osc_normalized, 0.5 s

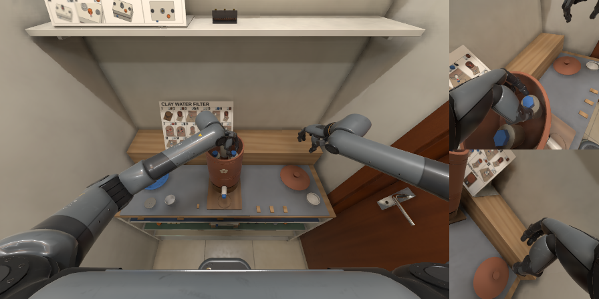R 586 -375 366, 5 -10 -99, 96 27 2, 52, tips 17 12 124, 27 81 125, 6 81 124, -13 41 66. L 569 -37 335, -27 -18 -95, -87 46 16, 18, tips 16 -23 123, 26 -69 125, 6 -45 69, -13 -40 62. Base. Head 0 50. Camera 127 0 876, 64 0 -77, 0 -100 0

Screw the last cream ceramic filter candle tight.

[0.000, 0.000, 0.000, 0.000, 0.000, 0.000, -0.09, 0.000, 0.000, 0.000, 0.000, 0.000, 0.000, 0.000, 0.000, 0.000, 0.000, 0.000, 0.000, -0.007, 0.007, -0.001, -0.001, 0.002, 0.444, 0.65, 0.000, 0.000, 0.000, 0.000, 0.000, 0.000, 0.000, 0.003, 0.020, 0.001, -0.006, 0.014, 0.000, 0.000, 0.000, 0.000, 0.000]
